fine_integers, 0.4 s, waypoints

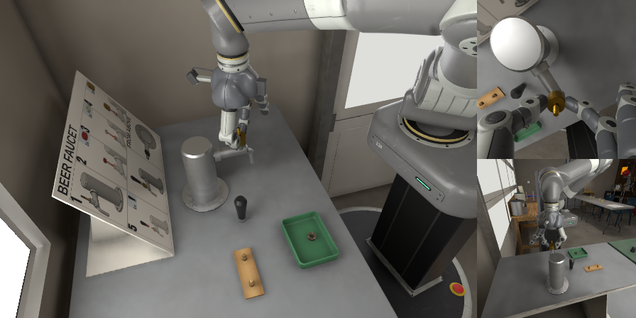R 432 -194 177, 0 -1 -100, -70 -72 1, 23, tips 0 -25 175, 30 104 173, 0 21 178, -30 105 172. Camera 646 355 678, -25 -67 -70, -91 41 -6
43191,-19382,17669,29049,-11773,55,2257,0,-2487,17526,3034,10368,17302,0,2100,17766,-3034,10480,17174

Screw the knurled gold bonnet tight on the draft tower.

43143,-19298,17657,22135,-22270,-22,809,0,202,16428,3034,10800,17013,0,-1799,15765,-3034,9604,17555
